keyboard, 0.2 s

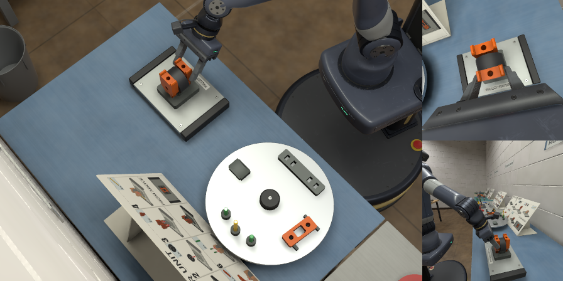R -103 1421 822, -40 84 -36, -66 0 75, 56. Base. Camera 1482, -2 92 40, 100 2 0

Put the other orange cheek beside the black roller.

> z8
